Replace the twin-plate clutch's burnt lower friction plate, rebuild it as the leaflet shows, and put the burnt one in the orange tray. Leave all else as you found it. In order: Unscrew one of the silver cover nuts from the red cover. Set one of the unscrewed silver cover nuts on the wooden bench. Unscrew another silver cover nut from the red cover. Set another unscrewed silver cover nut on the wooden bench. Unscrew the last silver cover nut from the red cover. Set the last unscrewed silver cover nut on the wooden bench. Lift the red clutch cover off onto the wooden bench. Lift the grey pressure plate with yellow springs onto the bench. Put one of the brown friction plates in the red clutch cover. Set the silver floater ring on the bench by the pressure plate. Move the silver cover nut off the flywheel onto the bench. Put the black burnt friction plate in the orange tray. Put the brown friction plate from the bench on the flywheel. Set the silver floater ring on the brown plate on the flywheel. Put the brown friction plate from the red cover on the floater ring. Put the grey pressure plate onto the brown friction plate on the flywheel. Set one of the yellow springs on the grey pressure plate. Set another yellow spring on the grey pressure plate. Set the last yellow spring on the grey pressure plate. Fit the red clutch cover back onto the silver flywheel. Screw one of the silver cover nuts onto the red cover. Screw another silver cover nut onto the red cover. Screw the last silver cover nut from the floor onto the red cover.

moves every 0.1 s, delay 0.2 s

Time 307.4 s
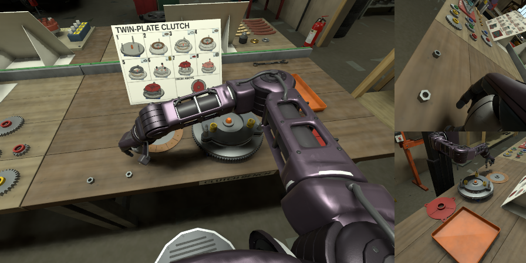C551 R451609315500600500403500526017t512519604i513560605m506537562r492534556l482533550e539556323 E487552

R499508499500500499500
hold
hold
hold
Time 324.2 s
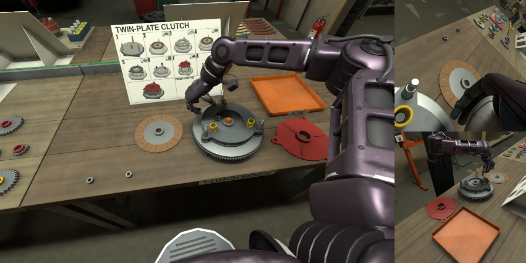C551 R498593346514599502402514484046t506479598i517537600m504537598r492534555l482533550e568536314 E487552

hold
hold
Ri500503501m500503501
hold
hold
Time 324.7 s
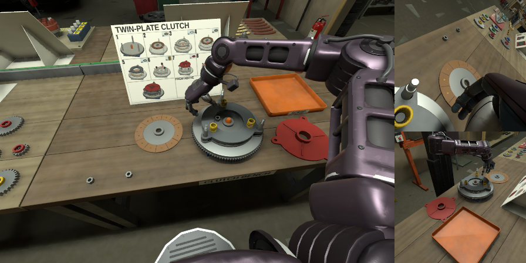C551 R498593346514599502402514484062t506475595i518550605m503548605r492534555l482533550e568536314 E487552

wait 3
R500504497500500498500
R502509495501500496500
R502512494501500495500
R502511494500500495500
R501511496e498499501
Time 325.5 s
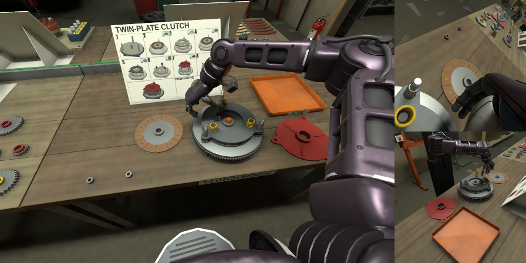C551 R499594345517599502403517484063t506475595i518550605m503549605r492534555l482533550e568536314 E487552

R500510497
R500509498
R500509498
hold
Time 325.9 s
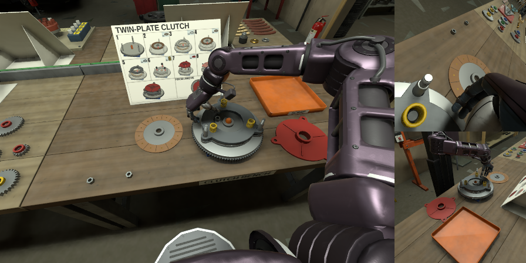C551 R500600343521598502404521484063t506475595i518550605m503549605r492534555l482533550e567537315 E487552

hold
hold
R499501500501499500500
R499503500
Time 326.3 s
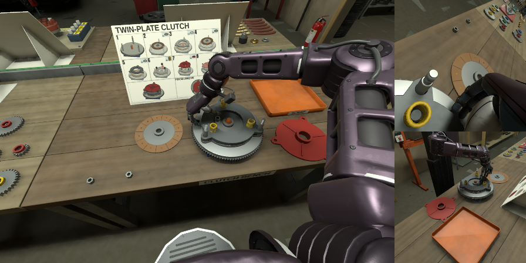C551 R500602343521598502404521484063t506475595i518550605m503549605r492534555l482533550e567537315 E487552

R499504500501500499500
R500504499
R500503499
hold
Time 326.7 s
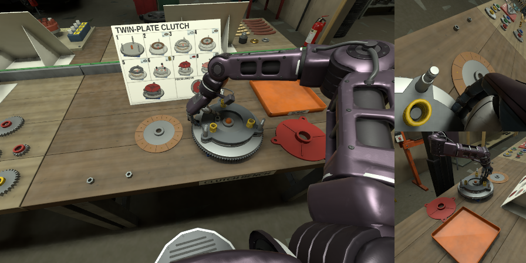C551 R500603344521598503404522484063t506475595i518550605m503549605r492534555l482533550e567538315 E487552

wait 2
R501499499
R504499500
R505499500
R505499500
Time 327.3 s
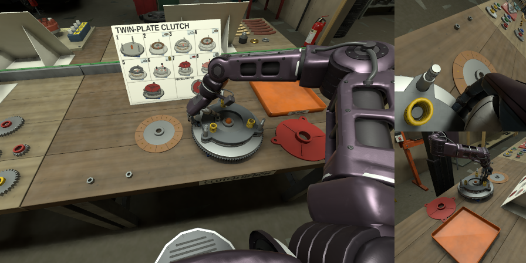C551 R500604344522598503404522484063t506475595i518550605m503549605r492534555l482533550e567538315 E487552

R504499500
R504500500i500498500
R504500500i500496500m501498500
Ri500493499m501496500
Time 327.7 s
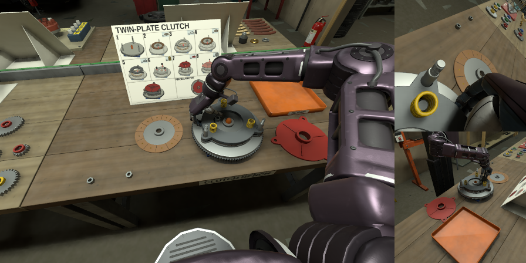C551 R503604344521598503404522484064t506475595i518552606m503550605r492534555l482533550e569539314 E487552

Ri499490497m501494499
Ri499488496m500492497
R502501499m500491495
Rm500490494
